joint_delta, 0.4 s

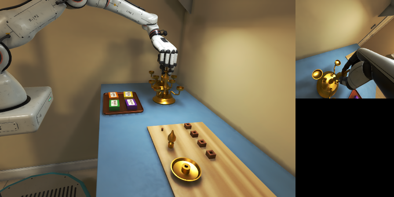R joints -24 48 58 -70 95 72, 771 151 174, 1 -6 -100, 38 -92 6, 9, tips 21 44 177, 23 85 178, 10 63 101, -14 58 89, -30 57 80. Torso joints 505. Base. Camera 393 -678 392, 29 87 -39, 95 -30 5

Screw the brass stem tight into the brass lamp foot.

R500501498500502498495t484505500i516496500m500500500r500500500l500500500 B500500500
